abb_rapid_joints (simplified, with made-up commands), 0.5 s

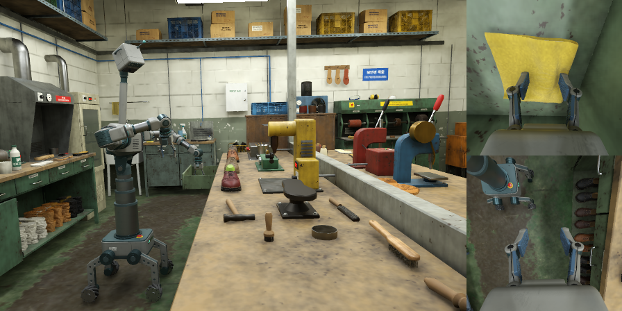R joints 128 81 -106 107 -60 94 -60, 407 -376 1017, -1 38 -93, 100 0 -1, 60. L joints 98 64 -123 87 93 -59 112, 481 455 712, 0 0 -100, -100 0 0, 56. Torso joints 276. Base. Camera 818 -2283 1242, -1 99 -12, 100 1 -3
T_ROB_R: MoveAbsJ [128.2,80.7,-105.9,106.6,-60.4,93.7,-60.4], v10, fine, tool0;
T_ROB_R: g_MoveTo 59.6;
T_ROB_L: MoveAbsJ [98.3,64.3,-123.0,87.4,92.9,-59.0,111.8], v10, fine, tool0;
T_ROB_L: g_MoveTo 55.7;
Set_torso [276.3];
Set_base [0.0,0.0,0.0];

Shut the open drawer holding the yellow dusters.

T_ROB_L: MoveAbsJ [106.3,68.3,-118.7,93.1,93.1,-70.6,113.1], v200, fine, tool0;
T_ROB_L: g_MoveTo 52.8;
Set_base [0.0,0.1,0.0];
